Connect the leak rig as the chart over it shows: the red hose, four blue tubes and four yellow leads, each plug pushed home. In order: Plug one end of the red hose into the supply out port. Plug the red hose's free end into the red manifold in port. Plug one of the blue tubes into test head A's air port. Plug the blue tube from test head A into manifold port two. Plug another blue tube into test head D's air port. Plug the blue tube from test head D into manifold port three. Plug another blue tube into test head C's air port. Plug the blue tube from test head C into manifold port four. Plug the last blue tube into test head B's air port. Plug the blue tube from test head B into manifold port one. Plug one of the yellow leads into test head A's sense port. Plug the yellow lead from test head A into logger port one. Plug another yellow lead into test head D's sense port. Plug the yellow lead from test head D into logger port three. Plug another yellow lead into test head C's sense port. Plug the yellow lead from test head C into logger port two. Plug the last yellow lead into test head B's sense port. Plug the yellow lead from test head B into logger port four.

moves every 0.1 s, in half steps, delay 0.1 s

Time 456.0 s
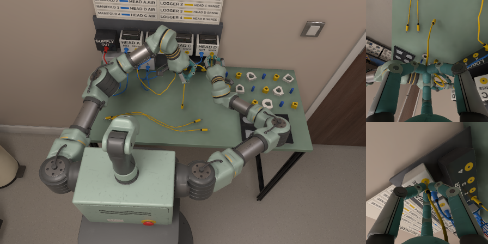C558 R546746494492514599413547486006t500489647i510505646m490506647e595725383 L515735454543590499423537552000t500508633i507496634m493496634e434709422

R496496521t499523485i472485478 L497496514t500484487i479513479m521512480
R499496526t499522485 L496498519
R498498522t499522486 L498498516
Rt499521487 Lt500483486
R497496512t499521487 L498498502
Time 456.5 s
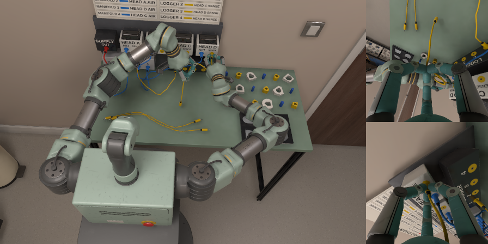C558 R546746497492514599413547486005t500491645i509506646m490507646e594725385 L515735457543590499423537552000t500508634i506496634m494496634e436708421

R497496506t499521487
R496496500t499521487 L497498492m521512479
R495496494t499521487 L497498488
R495496494t499521487 L497498486
R493496495t499522486
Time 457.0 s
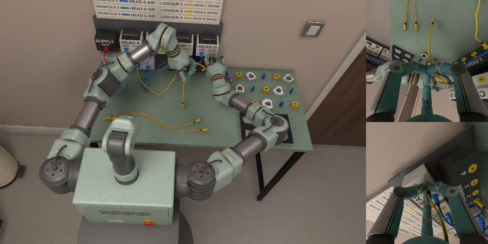C558 R546746497492514599413548486005t500490646i509505646m490506646e594725385 L515735457543590499423537552000t500508634i506496634m494496634e436708421

Rt499522486
Rt499522486
Rt499522486 L496498496
Rt498522486
Rt498522486
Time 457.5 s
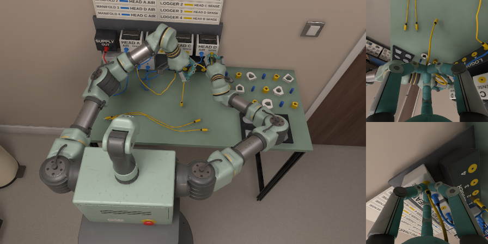C558 R546746497492514599413548486005t500490646i509505646m490506646e594725385 L515735456543590499423537552000t500508634i506496634m494496634e435709422

Rt498522486
Rt498522486
Rt498522486
Rt498522486
Rt498522486
